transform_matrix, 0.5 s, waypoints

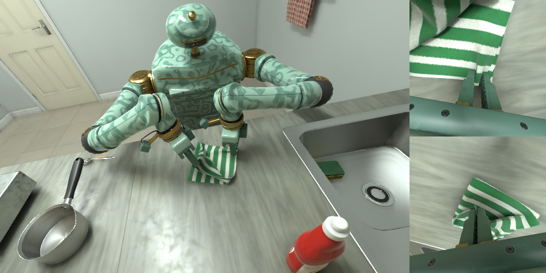R 562 -72 863, 14 30 -94, -90 -35 -24, 3. L 508 66 820, 0 1 -100, -92 39 1, 13. Camera 929 -21 1312, -72 -1 -69, 13 98 -14
right matrix: 0.404 -0.905 0.137 0.562 -0.886 -0.349 0.305 -0.072 -0.228 -0.244 -0.942 0.863; gripper: 0.003
left matrix: -0.391 -0.920 -0.004 0.508 -0.920 0.391 0.012 0.066 -0.010 0.008 -1.000 0.820; gripper: 0.013

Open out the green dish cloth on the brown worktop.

right matrix: 0.407 -0.903 0.138 0.562 -0.884 -0.351 0.308 -0.072 -0.230 -0.248 -0.941 0.863
left matrix: -0.394 -0.919 -0.009 0.507 -0.919 0.394 0.002 0.066 0.002 0.009 -1.000 0.824
